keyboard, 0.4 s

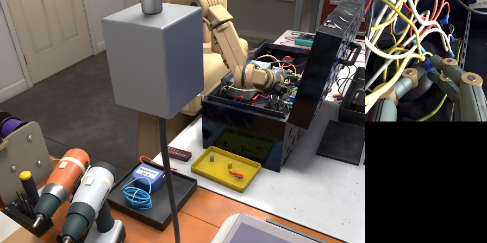R 303 506 954, 72 44 54, 46 -88 10, 3, tips 0 -8 124, 10 10 124, -10 7 124. Camera 647, -3 54 84, 100 5 0

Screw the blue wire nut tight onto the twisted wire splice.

> d1 r1 w1 k6 j4 x3 thumb 0 -1 -2 index 0 3 -1 middle 0 -1 -1
